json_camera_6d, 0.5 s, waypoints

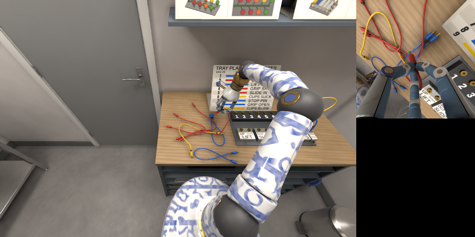R 248 -53 820, -25 67 70, 94 0 34, 5, tips 0 -11 147, 7 4 147, -12 4 148. Base. Head 0 50. Camera 733, 0 -64 -77
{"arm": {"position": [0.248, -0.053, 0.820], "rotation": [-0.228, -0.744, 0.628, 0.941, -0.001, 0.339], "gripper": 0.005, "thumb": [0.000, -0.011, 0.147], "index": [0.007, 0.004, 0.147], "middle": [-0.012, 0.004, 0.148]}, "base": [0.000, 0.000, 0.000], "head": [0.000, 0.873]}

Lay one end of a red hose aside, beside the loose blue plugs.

{"arm": {"position": [0.248, -0.059, 0.823], "rotation": [-0.249, -0.747, 0.616, 0.937, -0.025, 0.349], "gripper": 0.000, "thumb": [0.000, -0.008, 0.147], "index": [-0.002, 0.002, 0.142], "middle": [-0.005, 0.003, 0.145]}, "base": [0.000, 0.000, 0.000], "head": [0.000, 0.873]}
